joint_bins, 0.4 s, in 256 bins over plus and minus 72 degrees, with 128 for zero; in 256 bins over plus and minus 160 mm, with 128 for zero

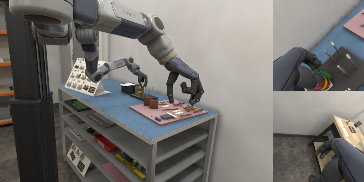R joints 65 97 -94 113 64 -60 58, 493 -240 257, 1 0 -100, 100 0 1, 49, tips 15 14 125, 24 79 126, 6 78 125, -10 40 66, -21 40 60. L joints 89 40 -45 70 41 -62 -20, 398 642 91, 5 1 -100, -88 -48 -5, 1, tips 14 -40 124, 24 -59 125, 6 -54 125, -11 -43 57, -22 -42 51. Torso joints 702. Base. Camera 344 -817 428, 1 97 -25, 100 0 4

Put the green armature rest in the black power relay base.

128 128 128 128 128 128 128 131 128 128 128 128 128 128 128 128 128 128 128 128 128 128 128 128 127 128 126 128 130 126 0 128 128 128 128 128 128 128 128 128 128 128 128 128 128 128 128 128 128 128
